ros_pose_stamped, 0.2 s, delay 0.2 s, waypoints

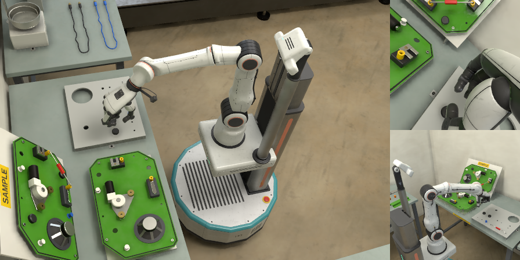R 584 -28 100, 1 1 -100, 98 22 1, 14, tips 25 42 154, 25 92 157, 9 62 105, -14 57 94, -31 56 85. Base. Camera 689 1105 1601, -23 -55 -80, -96 26 9
pose: {position: {x: 0.5844, y: -0.0280, z: 0.0995}, orientation: {x: -0.625, y: -0.781, z: -0.006, w: 0.001}}
gripper: {position: 0.0140}
thumb: {thumb_x: 0.0245, thumb_y: 0.0415, thumb_z: 0.1543}
index: {index_x: 0.0246, index_y: 0.0917, index_z: 0.1567}
middle: {middle_x: 0.0089, middle_y: 0.0620, middle_z: 0.1054}
ring: {ring_x: -0.0140, ring_y: 0.0570, ring_z: 0.0935}
little: {little_x: -0.0306, little_y: 0.0556, little_z: 0.0846}
base: {forward: 0.0000, left: 0.0000, turn_left: 0.000}

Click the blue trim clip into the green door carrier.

pose: {position: {x: 0.5611, y: -0.0737, z: 0.0990}, orientation: {x: -0.681, y: -0.732, z: -0.002, w: -0.001}}
gripper: {position: 0.0139}
thumb: {thumb_x: 0.0246, thumb_y: 0.0416, thumb_z: 0.1543}
index: {index_x: 0.0246, index_y: 0.0914, index_z: 0.1566}
middle: {middle_x: 0.0088, middle_y: 0.0623, middle_z: 0.1054}
ring: {ring_x: -0.0141, ring_y: 0.0578, ring_z: 0.0930}
little: {little_x: -0.0299, little_y: 0.0550, little_z: 0.0838}
